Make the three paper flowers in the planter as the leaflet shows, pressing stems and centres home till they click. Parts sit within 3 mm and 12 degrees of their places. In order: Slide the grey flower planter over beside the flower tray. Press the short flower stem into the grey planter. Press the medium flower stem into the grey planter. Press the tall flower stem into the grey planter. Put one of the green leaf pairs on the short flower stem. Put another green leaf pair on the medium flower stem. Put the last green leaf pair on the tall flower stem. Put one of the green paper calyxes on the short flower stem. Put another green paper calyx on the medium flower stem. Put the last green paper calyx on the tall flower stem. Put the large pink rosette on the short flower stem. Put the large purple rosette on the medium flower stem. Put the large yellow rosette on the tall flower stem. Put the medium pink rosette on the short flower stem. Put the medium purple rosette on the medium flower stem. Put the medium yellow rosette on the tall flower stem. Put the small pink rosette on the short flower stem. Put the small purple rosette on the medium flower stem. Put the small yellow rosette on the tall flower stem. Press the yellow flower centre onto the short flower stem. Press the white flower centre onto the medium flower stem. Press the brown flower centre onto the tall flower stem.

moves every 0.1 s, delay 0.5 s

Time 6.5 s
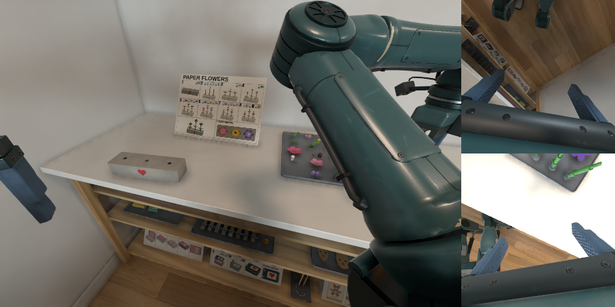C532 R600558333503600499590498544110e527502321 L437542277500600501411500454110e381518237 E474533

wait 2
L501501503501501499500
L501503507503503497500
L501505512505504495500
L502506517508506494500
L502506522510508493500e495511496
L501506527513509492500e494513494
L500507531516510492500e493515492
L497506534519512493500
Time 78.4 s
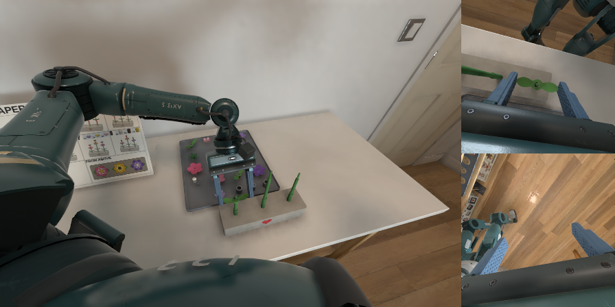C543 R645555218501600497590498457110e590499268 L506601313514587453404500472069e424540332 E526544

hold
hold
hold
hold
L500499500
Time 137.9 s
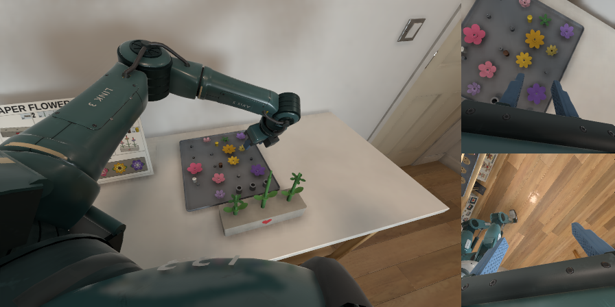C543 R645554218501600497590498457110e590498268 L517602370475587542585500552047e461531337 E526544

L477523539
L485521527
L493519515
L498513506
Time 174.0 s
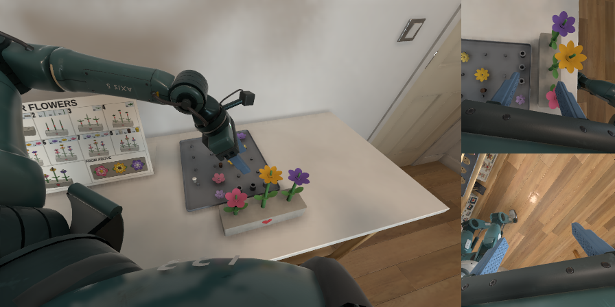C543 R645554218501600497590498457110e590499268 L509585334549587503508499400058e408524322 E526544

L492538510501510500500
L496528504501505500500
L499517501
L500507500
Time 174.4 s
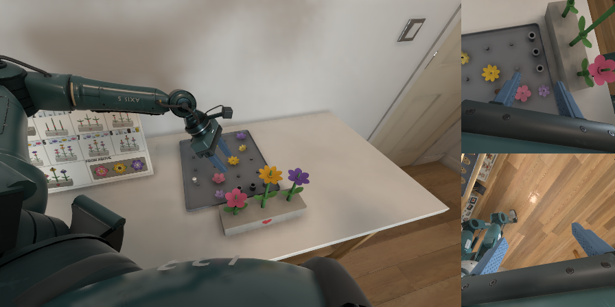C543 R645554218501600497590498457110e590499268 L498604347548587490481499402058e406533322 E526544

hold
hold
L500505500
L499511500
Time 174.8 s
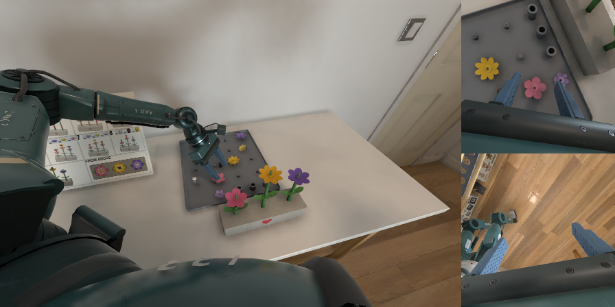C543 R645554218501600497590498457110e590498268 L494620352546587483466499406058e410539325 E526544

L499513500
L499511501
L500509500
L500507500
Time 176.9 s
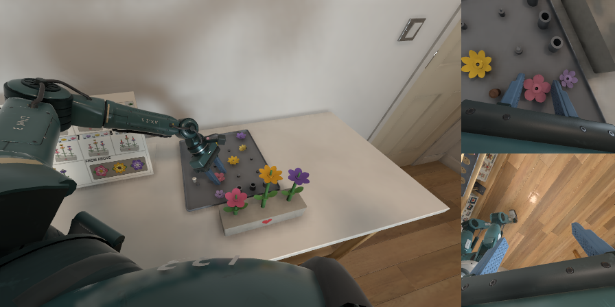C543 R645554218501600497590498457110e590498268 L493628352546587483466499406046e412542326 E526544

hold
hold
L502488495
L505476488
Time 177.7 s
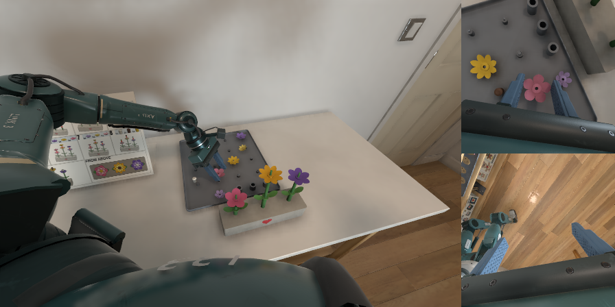C543 R645554218501600497590498457110e590498268 L493622352546587482466499406046e411540325 E526544

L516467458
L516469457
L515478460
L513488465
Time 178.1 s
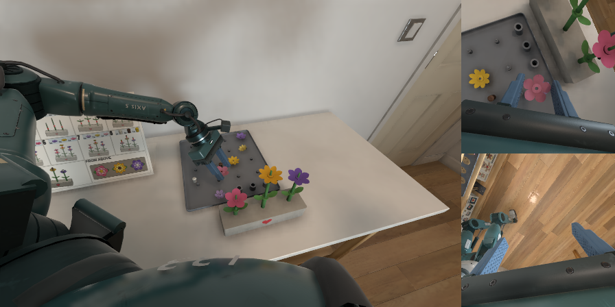C543 R645554218501600497590498457110e590499268 L498607341546587483467499406046e407534323 E526544

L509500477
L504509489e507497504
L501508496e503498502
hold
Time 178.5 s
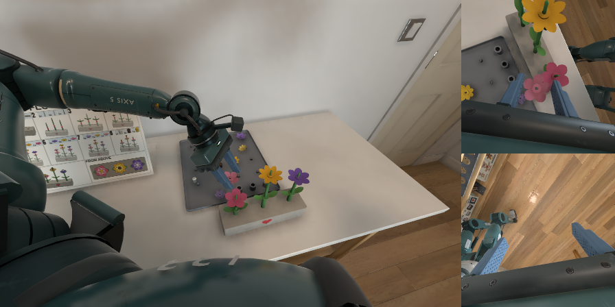C543 R645554218501600497590498457110e590499268 L505593323546587483466500406046e406529321 E526544

hold
hold
L500501500
L500502500
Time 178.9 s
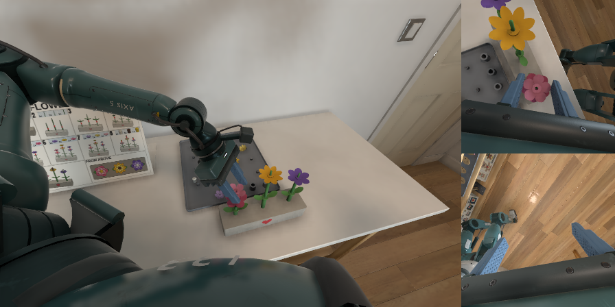C543 R645555218501600497590498457110e590499268 L508594314546587482466499406046e409527323 E526544

L500504500501499501500
L500505500
L500505499500500500500
L500506500
L500506501
L500506500
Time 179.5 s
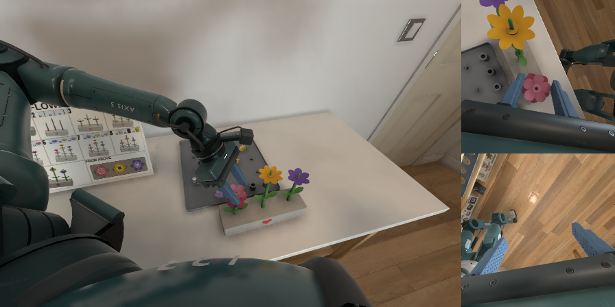C543 R645554218501600497590498457110e590499268 L508595314546587483466499406046e409527323 E526544

L500505500
L500505500
L500504500
hold
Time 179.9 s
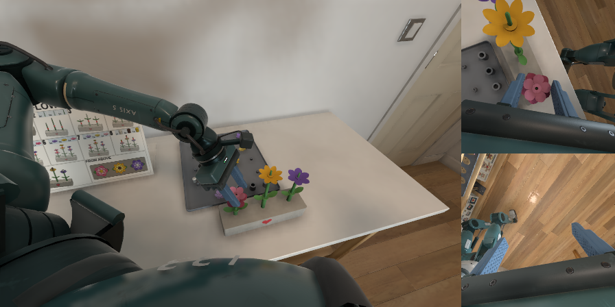C543 R645554218501600497590498457110e590499268 L508597314546587483466499406046e410528324 E526544

hold
L500499500500500500514
L500499500500500500512
hold
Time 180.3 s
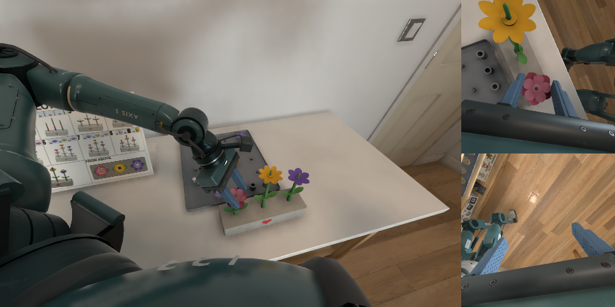C543 R645554218501600497590498457110e590499268 L508599314546587483466499406046e410529324 E526544

hold
L500499501
L496492508
L492484517500499500500
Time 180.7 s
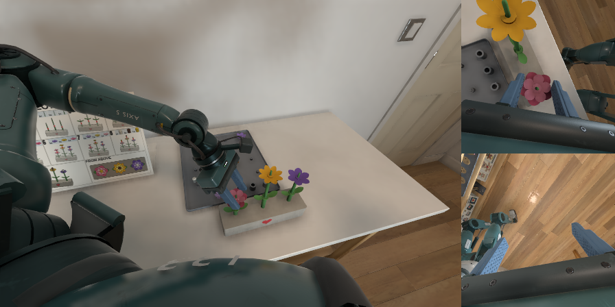C543 R645554218501600497590498457110e590499268 L508600314546587483466499406052e410529324 E526544

L492485534500493500500
L496491550500485500505
L500499558500481500500e504498502
L503505559500481500500e511497507
L505508559500480500497e515498510
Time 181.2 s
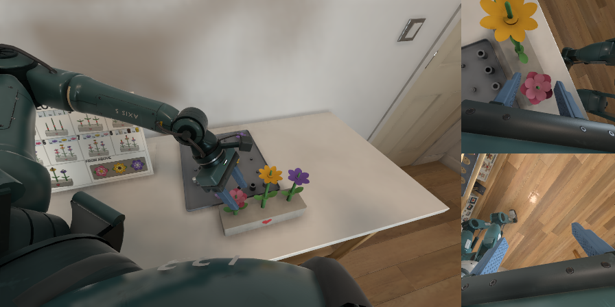C543 R645554218501600497590498457110e590499268 L507598316546587483466500406058e409529324 E526544

L506511560500480500500
L507514559501480500500
L508515558501479500500
L508515558501479500500
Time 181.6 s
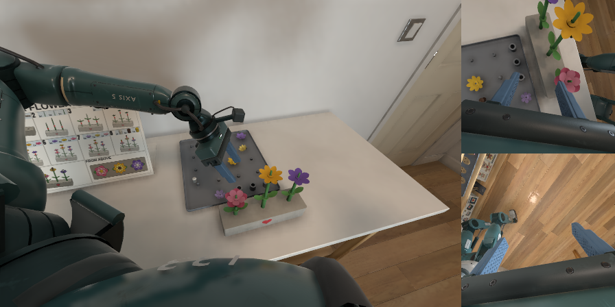C543 R645554218501600497590498457110e590499268 L505594335548587492484499401063e407528322 E526544

L508516558501480500500e532503514
L508518557501480500500
L507518556501480500500
L507521555500480500500
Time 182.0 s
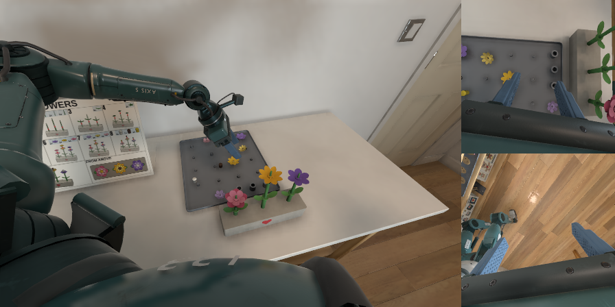C543 R645555218501600497590498457110e590499268 L507600364548587508518499402060e417529329 E526544

L508522554500480500500
L507523547501482500500
L506522538502486500500
L504520524501492500500
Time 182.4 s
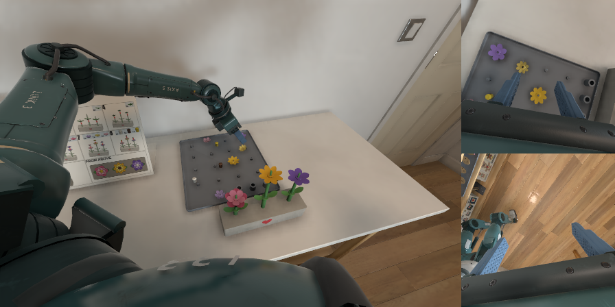C543 R645555218501600497590498457110e590499268 L510605386544587520543499410060e428531333 E526544

L503517511
L502511504
hold
hold
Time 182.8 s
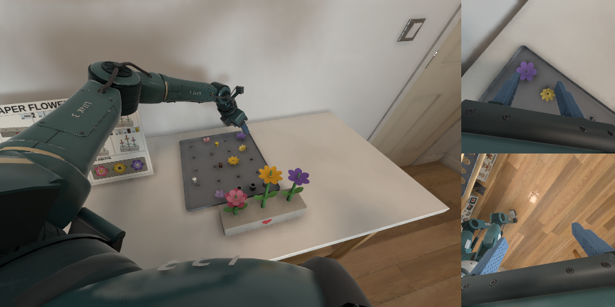C543 R645554218501600497590498457110e590499268 L512615409537588531567499426060e446540337 E526544

hold
L499506500
L499511500501499500500
L500513500
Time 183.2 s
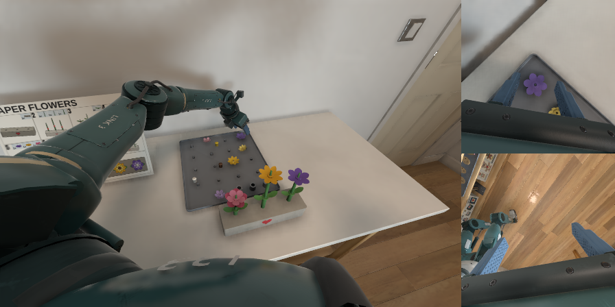C543 R645554218501600497590498457110e590499268 L513622416534587534572499431060e455548337 E526544

L500512500
L500510501
L500508500
L500505500
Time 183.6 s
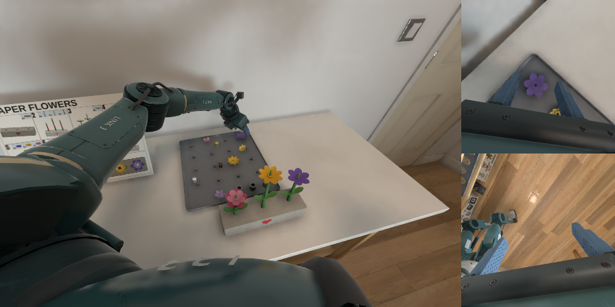C543 R645554218501600497590498457110e590499268 L513623416534587535572499431060e456549337 E526544

hold
L500501500
L500501500500500500484
hold
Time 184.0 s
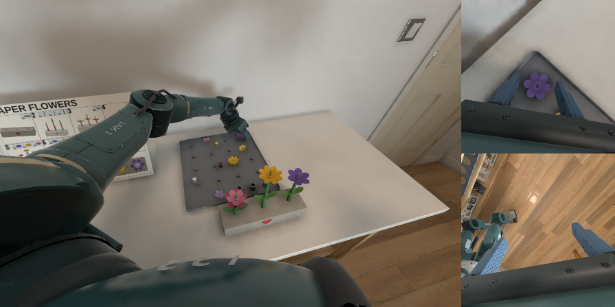C543 R645554218501600497590498457110e590499268 L513629416534587536573500431060e458553336 E526544

hold
hold
hold
hold
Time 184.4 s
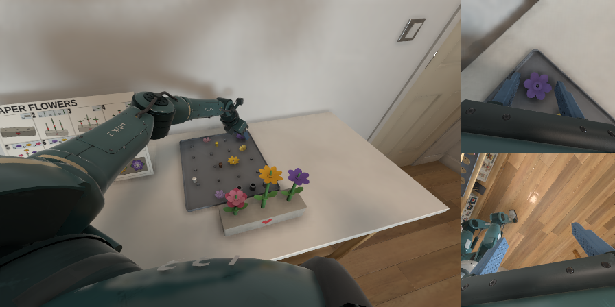C543 R645555218501600497590498457110e590499268 L513629416534587536573500431060e458553336 E526544

hold
hold
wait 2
L500499500
L500496500
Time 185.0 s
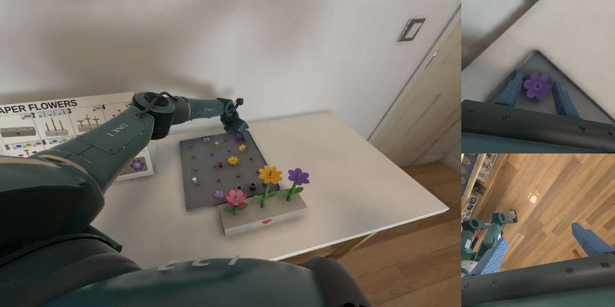C543 R645554218501600497590498457110e590499268 L513629416534587536573500431048e458553336 E526544

L500493500
L500490500
L500488500
L500488499
L500490500
L500495500
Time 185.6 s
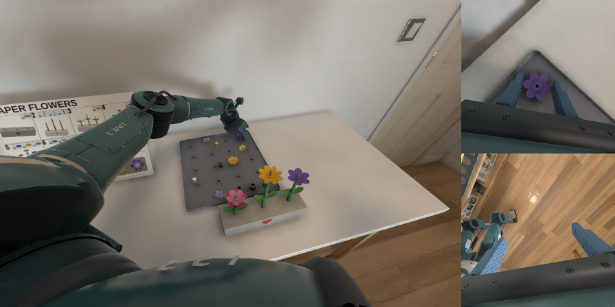C543 R645554218501600497590498457110e590499268 L513628416534587536573500431047e458553336 E526544

hold
hold
L504488491500501500500
L509477479500503500500
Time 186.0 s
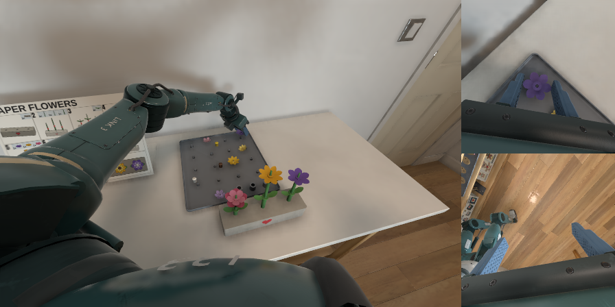C543 R645555218501600497590498457110e590499268 L513623416534587536573500431047e455549337 E526544

Re500500500 L513471464500506500500e479462501
L517471453499509500500
L519472448499510500500
L520473446499510501500e485475496
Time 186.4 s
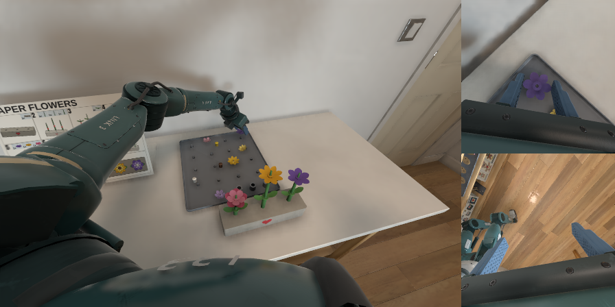C543 R645554218501600497590498457110e590499268 L513622416534587536572500431047e455548337 E526544

L520474445499510501500e487481496
L521474444499510500500
L522476444499510500500
L522477445500510500500
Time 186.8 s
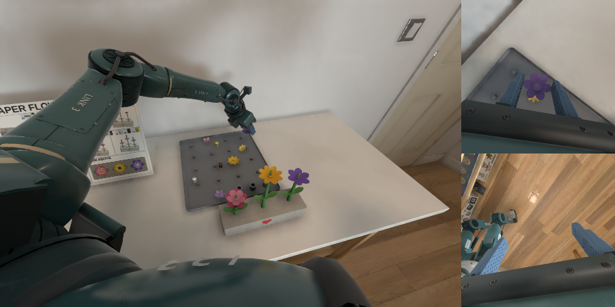C543 R645554218501600497590498457110e590499268 L521608396538587532564500423047e445530337 E526544

L522477445500510500500
L521478445499510500500
L521479444499510500500e512481495
L520481444499510500500e516480494
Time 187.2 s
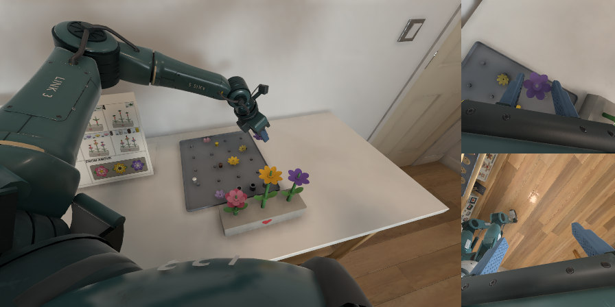C543 R645555218501600497590498457110e590499268 L529598375541587526554500416047e441523335 E526544

L519486448500509500500
L517492455500507500500
L512502470499505500500
L506509483
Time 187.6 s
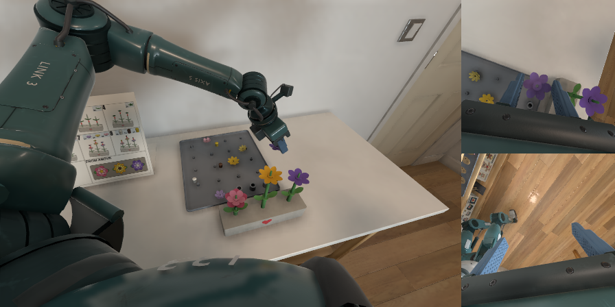C543 R645555218501600497590498457110e590499268 L540587348545587519539500408047e444513333 E526544

L502508493
hold
hold
hold
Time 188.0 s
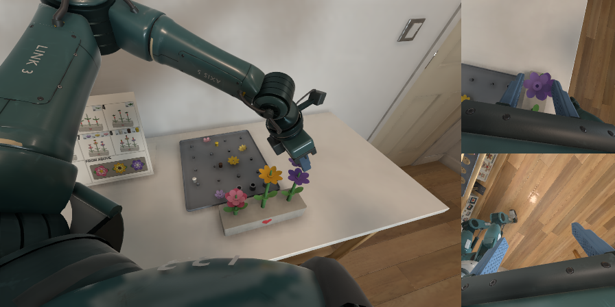C543 R645554218501600497590498457110e590499268 L547583330547587514529500404047e450508331 E526544

L500501500
L500502500
L500503500
L500504500
L500506500
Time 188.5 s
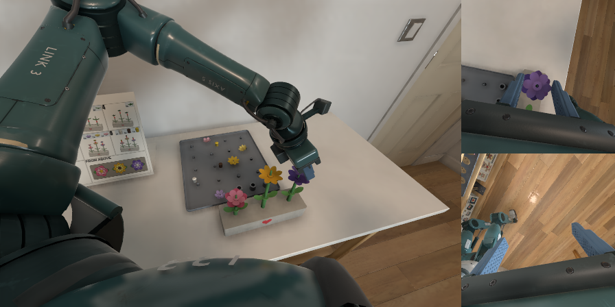C543 R645554218501600497590498457110e590499268 L548585327547587513528499404047e453509332 E526544

L500506500
L500506500
L500505500
L500505500
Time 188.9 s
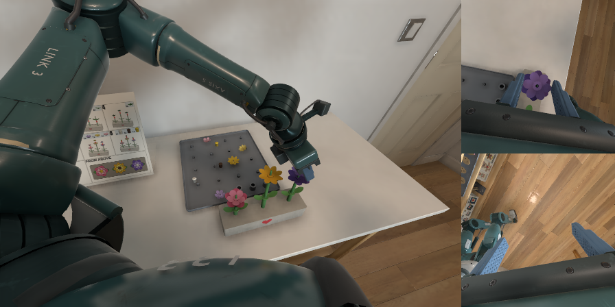C543 R645554218501600497590498457110e590499268 L548586327547587513528499404047e453509332 E526544

L501505500
L501505500
L500503500
hold
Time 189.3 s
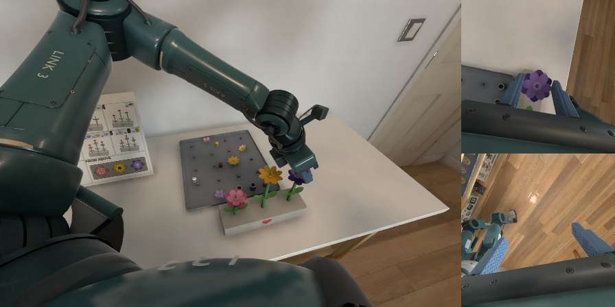C543 R645554218501600497590498457110e590499268 L548589327547587513528499404047e454511332 E526544

hold
L500500500500500500514
L500500500500500500512
hold
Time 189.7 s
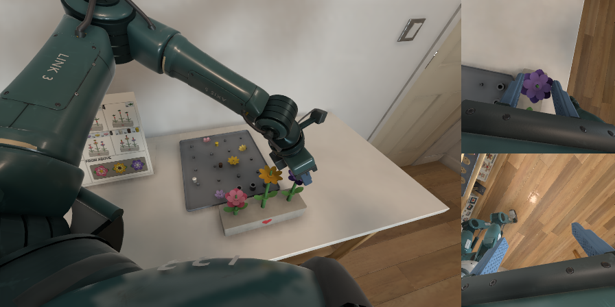C543 R645554218501600497590498457110e590499268 L548591327547587513528499404047e454512333 E526544

hold
L498498500
L490487502
L480477508e474486494
L468476521
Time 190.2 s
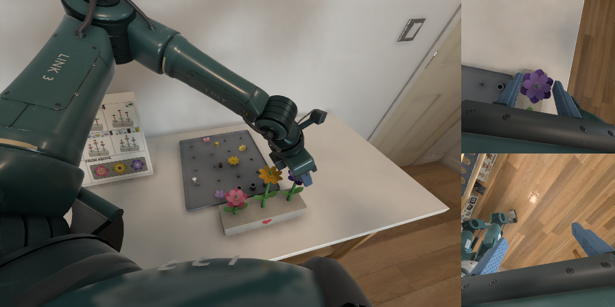C543 R645554218501600497590498457110e590499268 L548591327547587513528499404057e454512333 E526544

L461482533
L460495542
L463507546
L465518547e470520497
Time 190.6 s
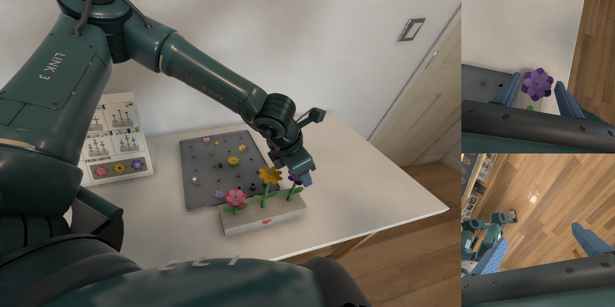C543 R645555218500600497590498457110e590499268 L546589327547587513528499404059e452511332 E526544

L468525546e478520498
L471532543e484522500
L474537540
L476543536
